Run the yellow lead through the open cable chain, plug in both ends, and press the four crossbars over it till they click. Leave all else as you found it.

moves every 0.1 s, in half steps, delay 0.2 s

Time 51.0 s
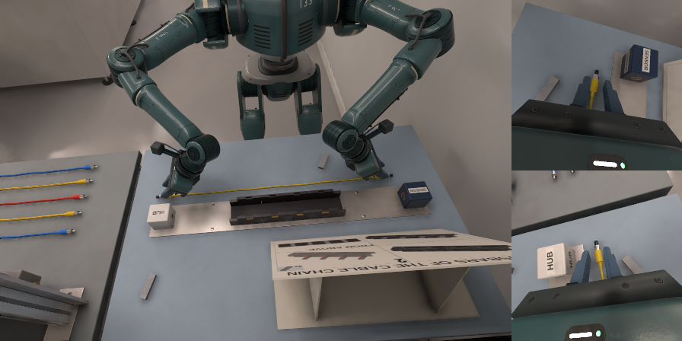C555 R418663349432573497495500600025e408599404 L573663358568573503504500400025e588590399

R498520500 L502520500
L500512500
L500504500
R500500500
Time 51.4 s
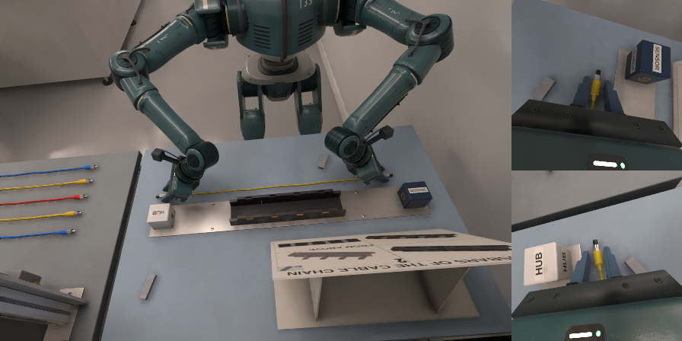C555 R417668348432573497495500600025e408602403 L574668358568573503504500400025e589593399

R500500500500500500475 L500500500500500500475
hold
hold
hold
hold
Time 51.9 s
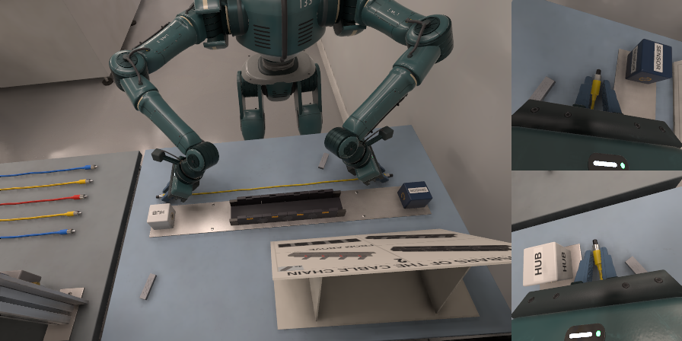C555 R417668348432573497495500600013e408602403 L575668358568573503504500400014e589593399

hold
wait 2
R504484500 L502482500
R506462499 L502462500
R508434501 L504434502
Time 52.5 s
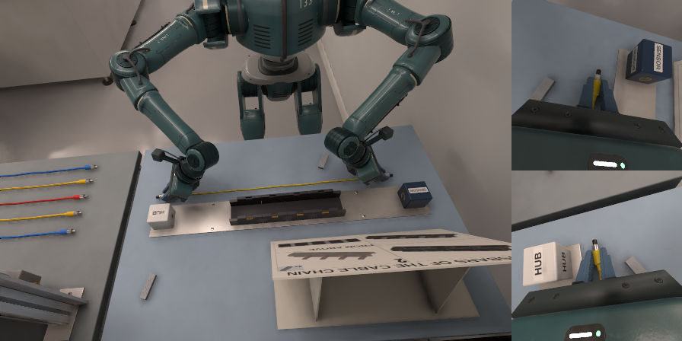C555 R417667348432573497495500600013e408601403 L575667358568573503504500400013e589592399

R512416499 L508416499
R515412488e514446497 L513410487
R519420472e535436486 L515420470
R521446450e556450474 L517448446
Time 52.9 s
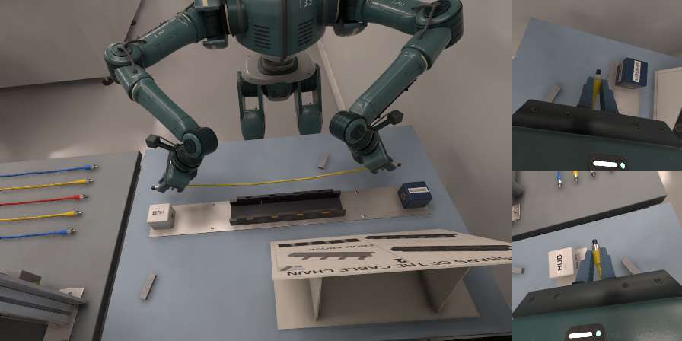C555 R420651347432573496495500600013e408593404 L576650357568573503504500400013e592584402

R526474433 L515474428
R535502430500500500500 L501502428
R544520441 L484520435
R553536467 L462536460
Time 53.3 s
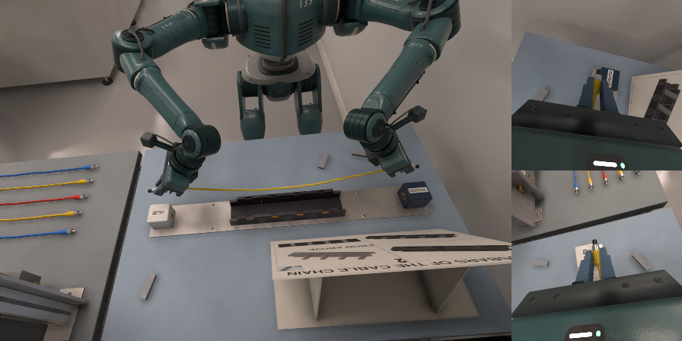C555 R426644335432573498496500600013e422588397 L579643343568573504505501400013e585584399

R555550489 L450550483
R538560500 L463560496
R516564500 L486564499
R504556500 L496558500
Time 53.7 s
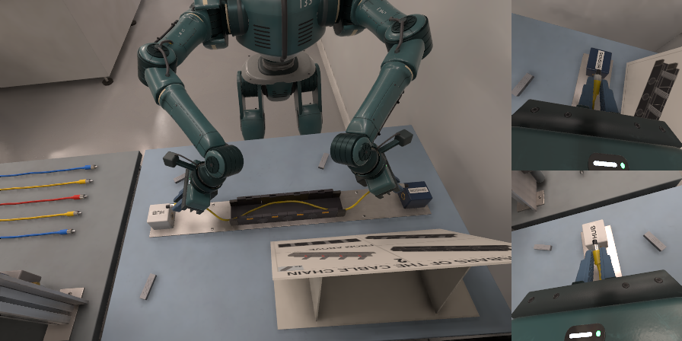C555 R436653331432573497496500600013e433595393 L571653338568573503505500400013e574592396

R500540500 L500542500
R500524500 L500524500
R500510500
hold
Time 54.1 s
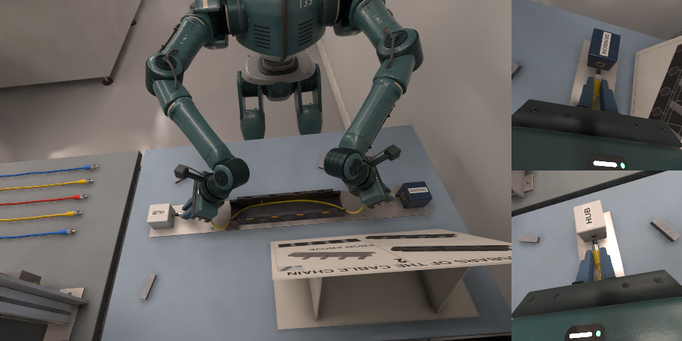C555 R436663331432573497496500600013e434600392 L570662338568573503504500400013e573598395

hold
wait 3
R494500499 L510500499500502500500
R488500499500502500500 L518500498
R486500499 L518500500
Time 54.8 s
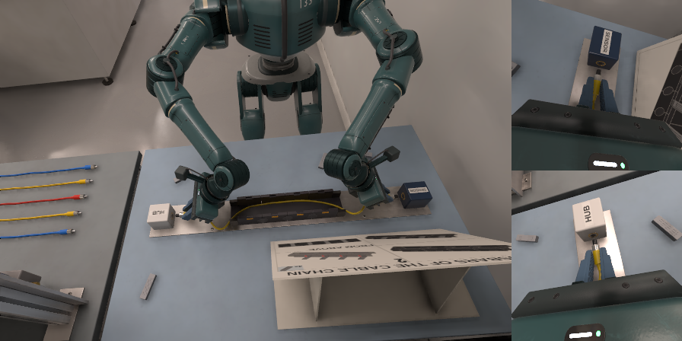C555 R436663331432573497495500600013e434600392 L570663338568573503504500400013e574598395

R488500499 L514500501
R488500499 L512500501
R486500499 L514500501
R482500500 L518498500
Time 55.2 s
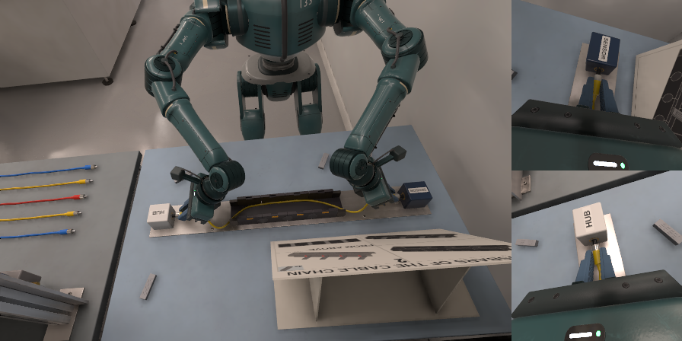C555 R433663330432573497496500600013e432600393 L574663338568573502503500400013e576597396

R478500498 L522498500
R474500499 L526498499
R470500499 L530498501
R472500499
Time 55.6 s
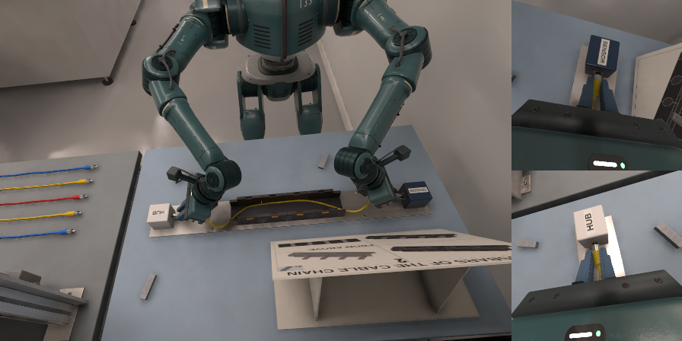C555 R432663330433574497496500600013e431600393 L575663338567574502503500400013e578597396

hold
R488500499 L512498499
R498500500 L502498500
R502500500 L498498500
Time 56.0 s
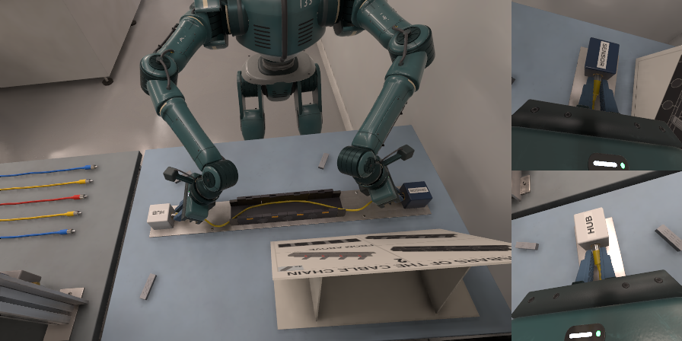C555 R431663330434575497496500600013e430599393 L576663338566575502503500400013e579596396

R504498502 L496498498
L494498499
hold
hold
